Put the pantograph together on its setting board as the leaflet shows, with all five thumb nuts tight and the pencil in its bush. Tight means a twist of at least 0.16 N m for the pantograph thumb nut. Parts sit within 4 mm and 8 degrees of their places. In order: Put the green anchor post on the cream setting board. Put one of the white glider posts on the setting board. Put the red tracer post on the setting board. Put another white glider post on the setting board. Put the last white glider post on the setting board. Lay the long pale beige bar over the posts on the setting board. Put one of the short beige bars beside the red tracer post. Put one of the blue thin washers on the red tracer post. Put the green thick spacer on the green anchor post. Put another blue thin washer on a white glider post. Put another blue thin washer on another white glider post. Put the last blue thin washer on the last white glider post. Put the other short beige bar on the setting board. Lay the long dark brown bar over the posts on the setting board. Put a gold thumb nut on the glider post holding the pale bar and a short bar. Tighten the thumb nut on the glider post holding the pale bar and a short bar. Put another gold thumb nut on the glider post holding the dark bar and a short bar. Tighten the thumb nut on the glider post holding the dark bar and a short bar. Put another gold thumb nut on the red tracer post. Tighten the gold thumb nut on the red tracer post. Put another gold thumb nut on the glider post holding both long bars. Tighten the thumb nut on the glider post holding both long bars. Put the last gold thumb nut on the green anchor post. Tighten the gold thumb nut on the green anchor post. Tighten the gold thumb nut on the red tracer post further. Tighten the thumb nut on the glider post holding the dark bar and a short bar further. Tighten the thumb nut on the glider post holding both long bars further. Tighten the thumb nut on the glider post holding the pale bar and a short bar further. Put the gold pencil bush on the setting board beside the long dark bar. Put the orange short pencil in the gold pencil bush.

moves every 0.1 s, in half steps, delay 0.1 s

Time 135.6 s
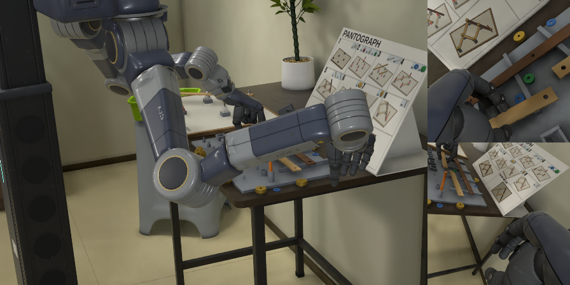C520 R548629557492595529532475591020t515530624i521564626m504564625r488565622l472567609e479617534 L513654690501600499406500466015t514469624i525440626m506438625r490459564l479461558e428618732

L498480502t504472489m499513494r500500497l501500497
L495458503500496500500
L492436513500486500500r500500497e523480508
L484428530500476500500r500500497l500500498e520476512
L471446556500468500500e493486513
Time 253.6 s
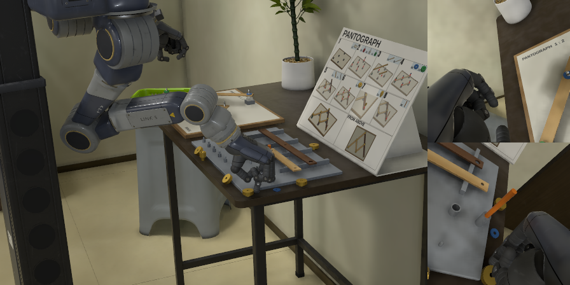C520 R511657612500600500599500510000t521544580i517546624m506543574r490540566l478538560e417623634 L458627809501600499419500441016t517475607i517432608m507457574r490460566l479461559e369561756

R504496499
R510490500
R514480503
R518472503
R520466504e537526487
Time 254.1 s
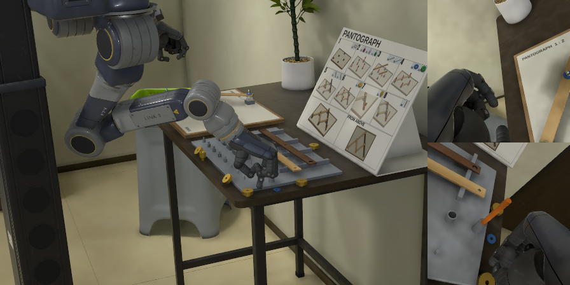C520 R514654613500600500599500510000t521544580i517546624m506543574r490540566l478538560e420625633 L458627809501600499419500441016t517475607i517432608m507457574r490460566l479461559e369561756

R519466506
R512478502
hold
hold
hold
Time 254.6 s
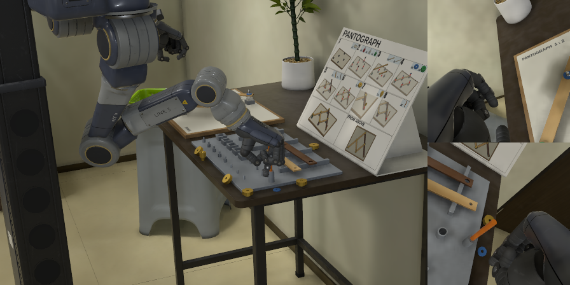C520 R517648614500600500599500510000t521544580i517546624m506543574r490540566l478538560e427631630 L458627809501600499419500441016t517475607i517432608m507457574r490460566l479461559e369561756

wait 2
Rt500501508i499510503
Rt498493528i498527505
Rt495469542i496547502
Rt495450535i499546498l501501499
Rt496451516i500534495
Rt499472502
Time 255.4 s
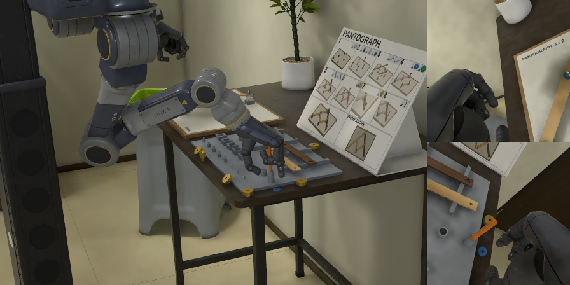C520 R517648614500600500599500510033t517519622i514589628m506543574r490540566l478539560e427630630 L458627809501600499419500441016t517475607i517432608m507457574r490460566l479461559e369561756

Rt499487497
hold
hold
R510498502500490500500t500507501i500496501
R521498506500480500500t500515501i500488501
